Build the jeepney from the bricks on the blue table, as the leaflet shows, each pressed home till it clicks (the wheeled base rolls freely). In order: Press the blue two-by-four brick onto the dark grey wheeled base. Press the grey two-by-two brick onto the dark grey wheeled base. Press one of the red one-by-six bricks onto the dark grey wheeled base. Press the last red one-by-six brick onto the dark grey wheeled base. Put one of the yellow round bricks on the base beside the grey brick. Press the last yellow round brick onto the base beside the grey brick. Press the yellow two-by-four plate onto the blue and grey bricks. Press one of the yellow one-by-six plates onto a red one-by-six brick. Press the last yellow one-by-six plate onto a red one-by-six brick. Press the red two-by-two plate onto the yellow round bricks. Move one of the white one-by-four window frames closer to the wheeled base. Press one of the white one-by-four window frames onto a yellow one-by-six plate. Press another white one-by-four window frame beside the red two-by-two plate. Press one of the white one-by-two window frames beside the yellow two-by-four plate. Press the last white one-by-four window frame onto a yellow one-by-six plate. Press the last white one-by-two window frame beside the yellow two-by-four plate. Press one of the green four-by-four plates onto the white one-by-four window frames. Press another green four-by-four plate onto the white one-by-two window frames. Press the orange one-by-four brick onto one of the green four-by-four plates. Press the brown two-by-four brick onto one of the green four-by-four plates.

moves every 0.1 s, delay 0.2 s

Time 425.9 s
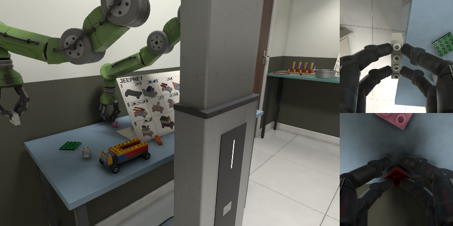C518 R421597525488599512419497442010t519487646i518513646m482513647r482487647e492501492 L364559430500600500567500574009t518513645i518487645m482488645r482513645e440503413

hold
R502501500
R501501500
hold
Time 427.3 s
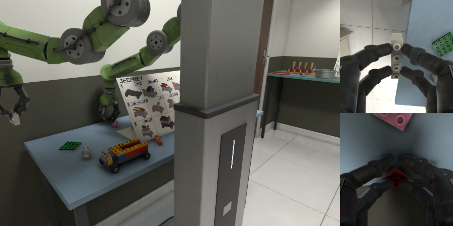C518 R421598525488598512419497442010t519487646i518513646m482512646r482488646e492500492 L364558430500600500567500574009t518513645i518487645m482488645r482513645e440503413

R509501501498500498500m500503502
R510501501
R510501500r500495502
R510501500499500498500r500494502
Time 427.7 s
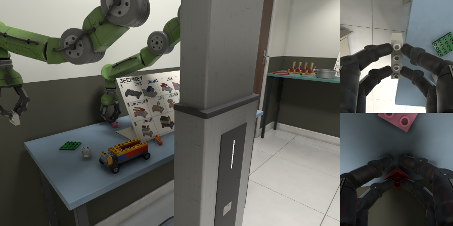C518 R422598526489599511419497441010t519487646i518513646m482513647r482489646e494501492 L364559430500600500567500574009t518513645i518487645m482488645r482513645e440503413

R508501501
R506502501499500499500r500493502
hold
Rr500492503
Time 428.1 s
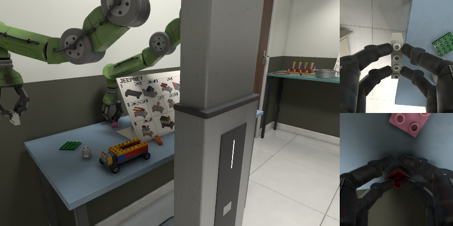C518 R425598526490599510419498441010t519487646i518513646m482514647r482489646e495502492 L364558430500600500567500574009t518513645i518487645m482488645r482513645e440503413

Rm500502500
Rr500491503
hold
R505502500
R506501501499500499500r500490503
R507501502r500490504
R509501504498500499500r500490504
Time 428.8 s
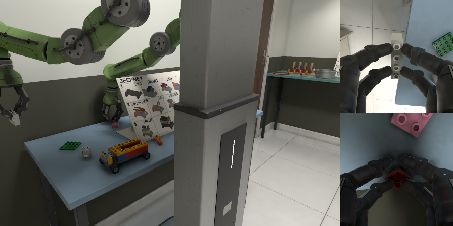C518 R425598526490599510419498441010t519487646i518513646m482514647r482489646e496502492 L364558430500600500567500574009t518513645i518487645m482488645r482513645e440503413

R511501505498500498500r500490504
R512502505498500498500
R512502506498500498500
R513502506498500497500
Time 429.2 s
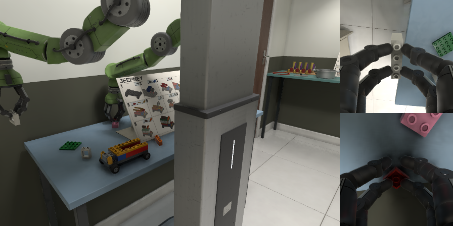C518 R428598527491599508419498441010t519487646i518513646m482513646r482486647e497502493 L364558430500600500567500574009t518513645i518487645m482488645r482513645e440503413

R513502505497500497500
R514502505497501497500
R514502504497501497500
R514502503497500497500r500493502
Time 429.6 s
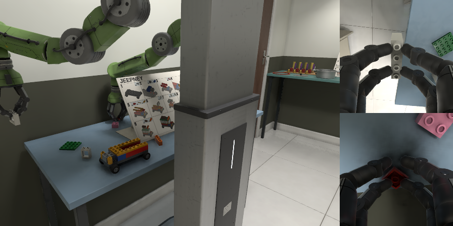C518 R432597530494600505419498441010t519487646i518513646m482513646r482485647e498502495 L364558430500600500567500574009t518513645i518487645m482488645r482513645e440503413

R514502502497500497500
R514502502497500497500
R512502501497500497500m500503502r500494501
R509502500r500495501
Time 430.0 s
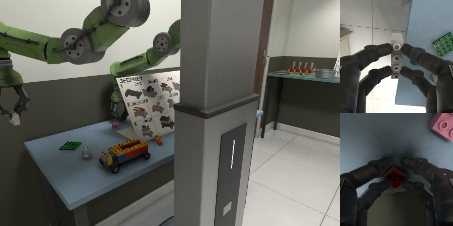C518 R436597531497600502419499441010t519487646i518513646m482513646r482485648e499502496 L364558430500600500567500574009t518513645i518487645m482488645r482513645e440503413

hold
R506503499r500496501
hold
Rr500497501
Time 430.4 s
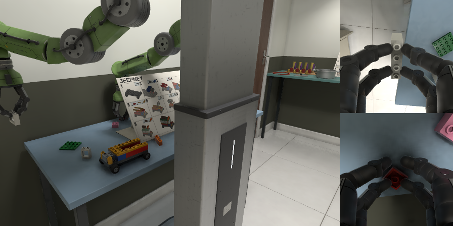C518 R438597531498600500419499441010t519487646i518513646m482513647r482485647e500502496 L364558430500600500567500574009t518513645i518487645m482488645r482513645e440503413

hold
R505503500499500498500
R506503500r500498500
R509503500498500498500 Lt500483492i500528485r500471483
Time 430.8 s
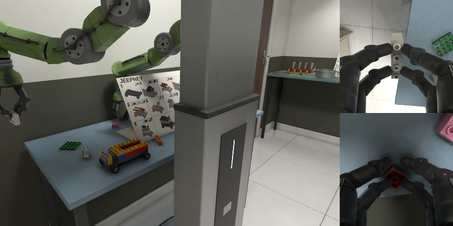C518 R438597531499600500419499441010t519487646i518513646m482514647r482485647e500502497 L364558430500600500567500574009t518513645i518487645m482488645r482513645e440503413

R511503500497500497500r500498500
R513503501497500496500r500499500
R515503501497500496500r500499501
R515502501497501496500r500499501
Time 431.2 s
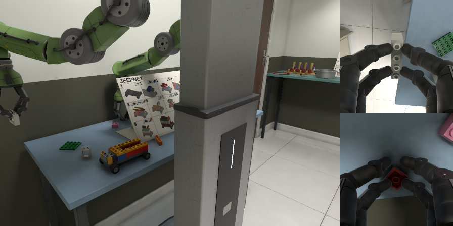C518 R441597532501600497419500441010t519487646i518513646m482515647r482485646e500502497 L364558430500600500567500574009t518513645i518488645m482488645r482513645e440503413

R515501500496500496500m500500501
R515502501496500496500m500499500r500497502
R515502501496500496500m500498500
R515502501497500496500
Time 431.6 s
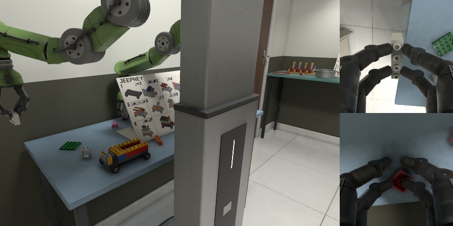C518 R446597533506600493419500441010t519487646i518513646m482516648r482487646e501501499 L364558430500600500567500574009t518513645i518488645m482488645r482513645e440503413

R514503501497500497500m500497499
R512503500497500497500
R511503500m500496498
Rm500495498
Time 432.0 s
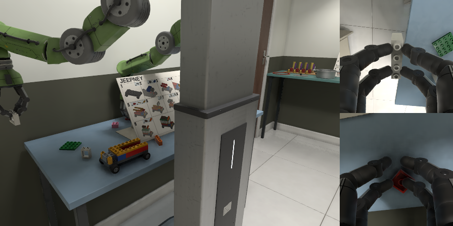C518 R450596533509599489419501441010t519487646i518513646m482516648r482487646e501501500 L364558430500600500567500574009t518513645i518488645m482488645r482513645e440503413

R506504499r500496502
Rm500494498
hold
Rm500493498
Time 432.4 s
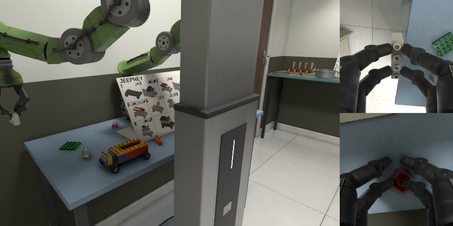C518 R450596533509599489419501441010t519487646i518513646m482516647r482487646e502501500 L364558430500600500567500574009t518513645i518488645m482488645r482513645e440503413

hold
Rm500493498
R504503499m500492498
hold
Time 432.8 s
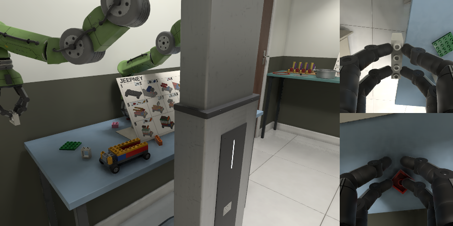C518 R450596533509599489419501441010t519487646i518513646m482516647r482487647e502501500 L364558430500600500567500574009t518513645i518488645m482488645r482513645e440503413

R503503499m500491497
hold
R503503500499501499500
R502501500
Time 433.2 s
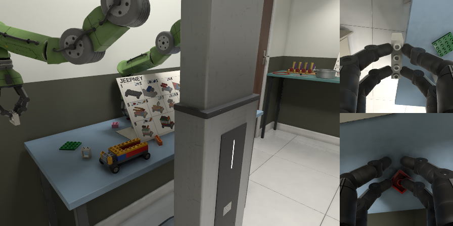C518 R450596533510599489419501441010t519487646i518513646m482514647r482485647e501501500 L364558430500600500567500574009t518513645i518488645m482488645r482513645e440503413

R502500500
R502498500r500499500
R503495500m500493498r500501500
R502493500m500497499r500502499
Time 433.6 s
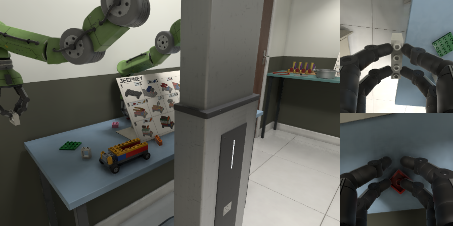C518 R450596533510599488419502442010t519487646i518513646m482510645r482484648e501501500 L364559430500600500567500574009t518513645i518488645m482488645r482513645e440503413

R501493500m500504501r500502499
R501493499m500506502r500502499
R502494499m500506502
R501495500
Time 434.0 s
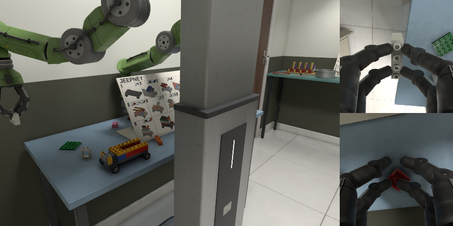C518 R450593533510599488419502442010t519487646i518513646m482510645r482486647e502500500 L364558430500600500567500574009t518513645i518488645m482488645r482513645e440503413

R501497500
R501498500
hold
hold
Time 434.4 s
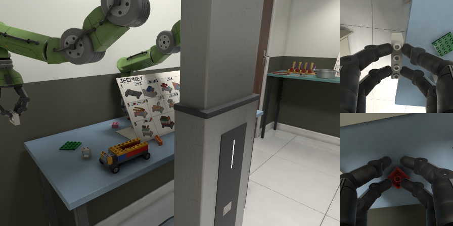C518 R450592533511599488419502442010t519487646i518513646m482513646r482486647e502500500 L364558430500600500567500574009t518513645i518488645m482488645r482513645e440503413

R501499500500498500500t500499500i500501500m500501500
R500500501500495501500t500497500i500503500m500503500r500498500
R499501501500492502500
R498502502500490503500t500497500i500503500m500503500r500497500
R497502503501487503500t500497500i500503500m500503500r500497500
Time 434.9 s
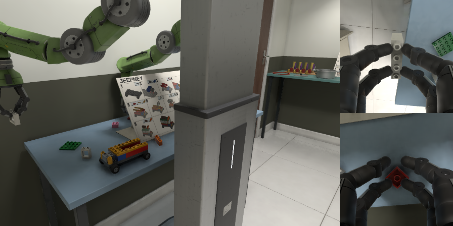C518 R450592533510599489423501436014t519485646i518515646m482515646r482485647e502500500 L364558430500600500567500574009t518513645i518488645m482488645r482513645e440503413

R496501503501485504500i500503500m500503500r500497500
R495501502501485504500t500497500i500503500m500504500r500497500
R496502502501485503500i500503500r500497500
R496502503502485503500t500496500i500504500m500504500r500496500
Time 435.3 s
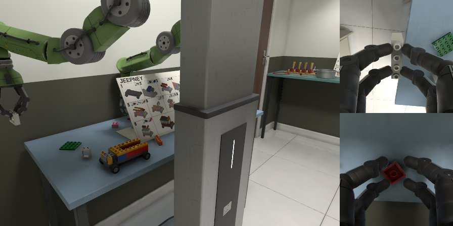C518 R448593535507599491437498422021t519482646i518518646m482518646r482482647e502501499 L364558430500600500567500574009t518513645i518488645m482488645r482513645e440503413

R497502503502484503500
R497502502501484503500t500496500i500504500m500504500r500496500
R496501503501485503500
R496501503502485503500t500496500i500504500m500504500r500496500
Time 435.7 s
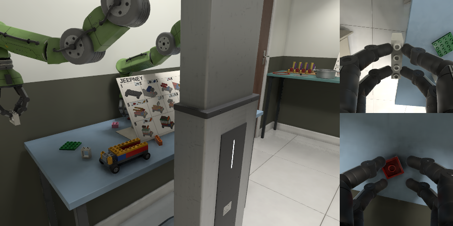C518 R446594536505600495457497410029t519478646i518522647m482522646r482478647e502502499 L364558430500600500567500574009t518513645i518488645m482488645r482513645e440503413

R496502503502485503500
R496502503502486503500t500496500i500504500m500504500r500496500
R496501503502488502500
R498501501501491501500i500503500r500497500
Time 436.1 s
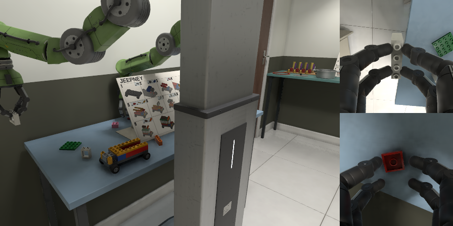C518 R443595538502600498478498403036t519473646i518526647m482526646r482474647e502503499 L364558430500600500567500574009t518513645i518488645m482488645r482513645e440503413

R499501501501495501500
R501500500501497501500i500501500m500501500
hold
hold
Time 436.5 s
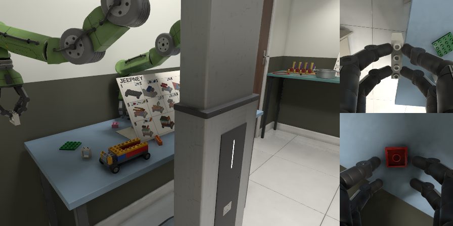C518 R442596538501600500487500401041t519472646i518529647m482528647r482471647e502503499 L364558430500600500567500574009t518513645i518488645m482488645r482513645e440503413

hold
R501500500
R501501500t500501500i500498500m500499500r500502499
R501503500500501500500i500499500r500501500
R501504500r500502500
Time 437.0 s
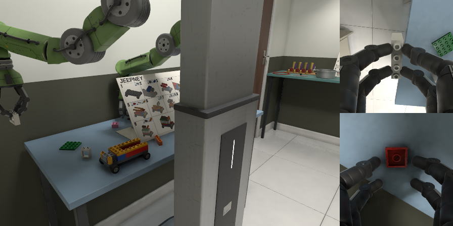C518 R442596538501600500487500401041t519472646i518528647m482528647r482472647e502503499 L364558430500600500567500574009t518513645i518488645m482488645r482513645e440503413

R501504500r500501500
R501504500r500500499
R501505499r500499500
R501503499r500499500
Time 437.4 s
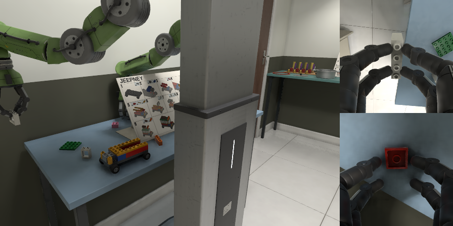C518 R442598538501600500487500401039t519473646i518528647m482528647r482473647e501503500 L364558430500600500567500574009t518513645i518488645m482488645r482513645e440503413

R501502500
hold
R501501500
hold
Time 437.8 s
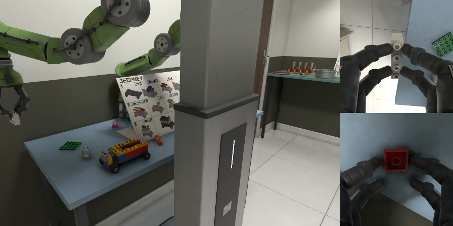C518 R442600538501600500487500401039t519473646i518528647m482528646r482472646e500502500 L364558430500600500567500574009t518513645i518488645m482488645r482513645e440503413

R502501499500501500500
hold
hold
Rt500502500i500498500m500498500r500503500
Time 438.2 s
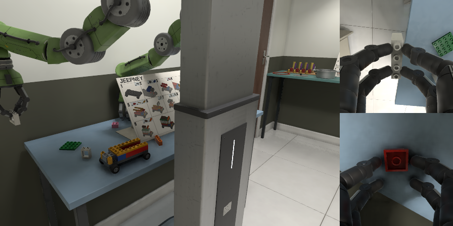C518 R442600538501600500486500401038t519473646i518527646m482527646r482472646e500502500 L364558430500600500567500574009t518513645i518488645m482488645r482513645e440503413

Rt500504500i500495500m500496500r500505500
Rt500504500
Rt500504500m500496500r500505500
Rt500504500i500495500m500496500r500505500
R502501500t500504500m500496500
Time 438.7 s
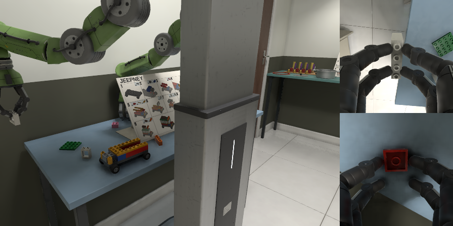C518 R442600538501600500486500401031t519476646i518524646m482525646r482476646e500502500 L364558430500600500567500574009t518513645i518488645m482488645r482513645e440503413

Rt500499500i500500501m500496500r500504500
Rt500501500i500498500m500499500r500501500
Rt500505498i500492498m500495498r500506498
Rt500510497i500487496m500490496r500510496
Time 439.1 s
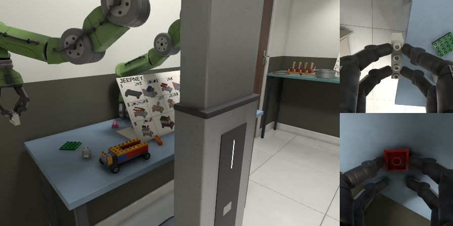C518 R442600538501600499486500401030t519477647i518524647m482520646r482481646e500502500 L364558430500600500567500574009t518513645i518488645m482488645r482513645e440503413

Rt500510497i500485495m500489496r500511496
Rr500508497
Rt500509497
Rm500498500
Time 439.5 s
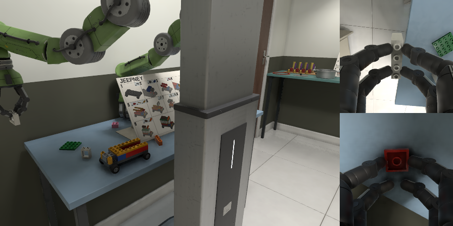C518 R442600538501600499486500401027t519480646i518522646m482511642r482491643e500502500 L364558430500600500567500574009t518513645i518488645m482488645r482513645e440503413

Rr500501500
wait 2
R501500500
R501499500
R501497500
R501496500
R502495500
R502494499
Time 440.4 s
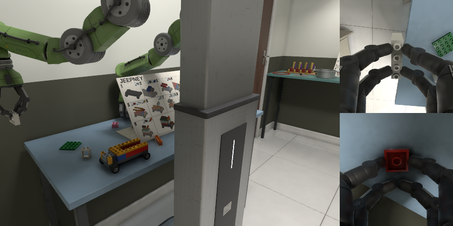C518 R442599538501600500486500401027t519480646i518522646m482509642r482493642e500502500 L364558430500600500567500574009t518513645i518488645m482488645r482513645e440503413

R501494500
R501495499
R501496500
hold
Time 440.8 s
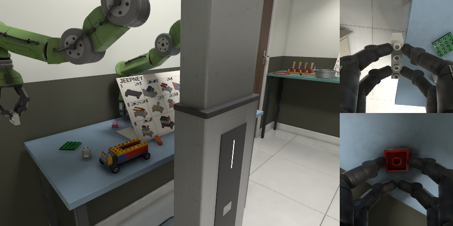C518 R442597538501600500486500401027t519480646i518522646m482509642r482493642e501503499 L364558430500600500567500574009t518513645i518488645m482488645r482513645e440503413

hold
R501499500
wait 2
R501498499
R502496499
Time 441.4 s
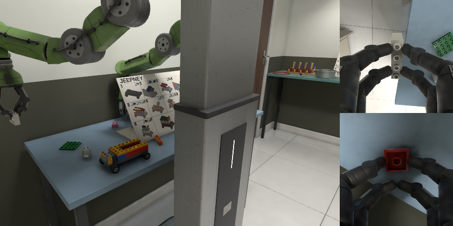C518 R442597538501600500486500401027t519480646i518522646m482509642r482493642e501503499 L364558430500600500567500574009t518513645i518488645m482488645r482513645e440503413

R502494499
R503492499
R503490499
R503489499
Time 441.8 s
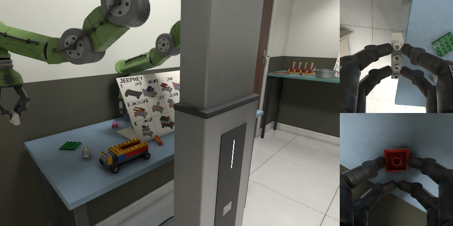C518 R442595538501600500486500401027t519480646i518522646m482509642r482493642e502503498 L364558430500600500567500574009t518513645i518488645m482488645r482513645e440503413

R503490498
R502490498
R502490498
R502489499
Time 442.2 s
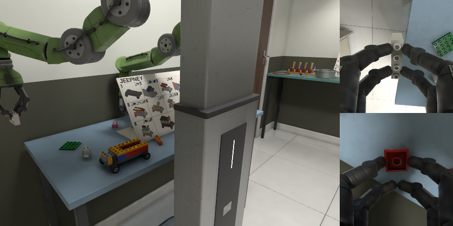C518 R443591537501600500486500401027t519480646i518522646m482509642r482493642e504503497 L364558430500600500567500574009t518513645i518488645m482488645r482513645e440503413

R502490499
R502491499
R502494498
R501496499
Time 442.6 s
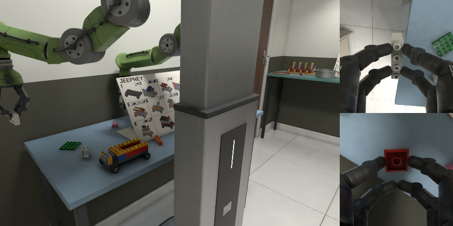C518 R443587537501600500486500401027t519480646i518522646m482509642r482493642e506503496 L364558430500600500567500574009t518513645i518488645m482488645r482513645e440503413

hold
R502498500
hold
R501499500
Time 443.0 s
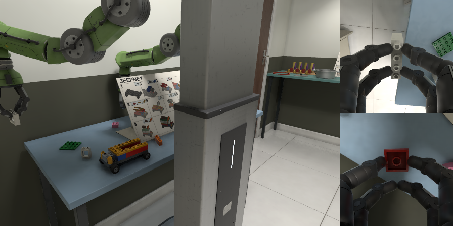C518 R443585536501600500486500401027t519480646i518522646m482509642r482493642e506503496 L364558430500600500567500574009t518513645i518488645m482488645r482513645e440503413

hold
R501496499
R502491499
R501483499
R501477498
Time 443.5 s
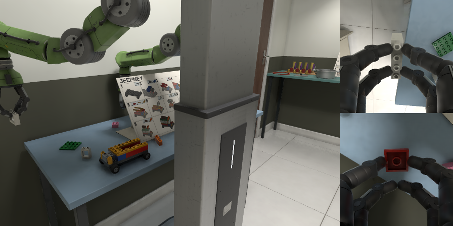C518 R444584536501600500486500401027t519480646i518522646m482509642r482493642e507503495 L364558430500600500567500574009t518513645i518488645m482488645r482513645e440503413

R501472498500501500500
R502470497
R502469497499501500500
R502468497499501500500
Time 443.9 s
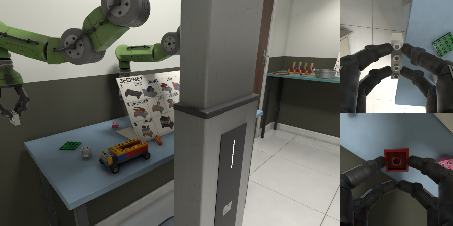C518 R444574536500600500485500401027t519480646i518522646m482509642r482493642e509501494 L364558430500600500567500574009t518513645i518488645m482488645r482513645e440503413

R502468498e500495499 Le499499500
R502468497500501500500
R502469497
R501468497499501499500
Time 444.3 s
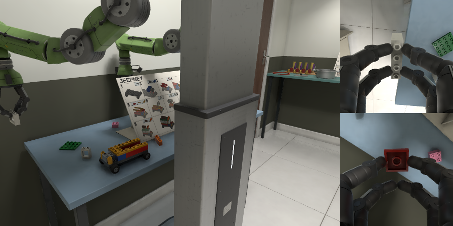C518 R444561535500600500484500401027t519480646i518522646m482509642r482493642e510499493 L364558430500600500567500574009t518513645i518488645m482488645r482513645e440503413

R501468497499502499500
R501467497 Lt500482491i500527486
R502468497
R502468498500501499500
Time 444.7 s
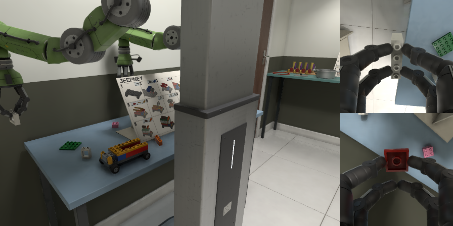C518 R444547533500600500482500402027t519480646i518522646m482509642r482493642e510494492 L364558430500600500567500574009t518513645i518488645m482488645r482513645e440503413

R502468497
R502469497499501500500
R501472497499501500500
R501474498
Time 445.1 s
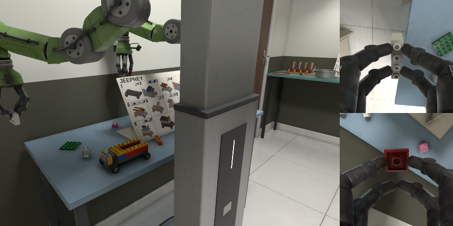C518 R444534532500600500481500402027t519480646i518522646m482509642r482493642e509487492 L364558430500600500567500574009t518513645i518488645m482488645r482513645e440503413

R501481498
R501488499
R501494499500501500500
hold
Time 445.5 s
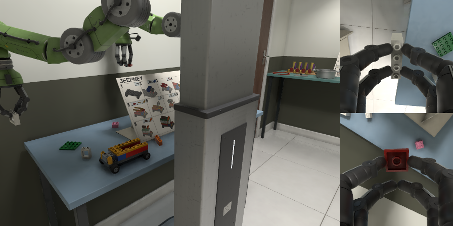C518 R444525531500600500480500402027t519480646i518522646m482509642r482493642e508482493 L364558430500600500567500574009t518513645i518488645m482488645r482513645e440503413

hold
hold
B497500500
B486500500
B471499500
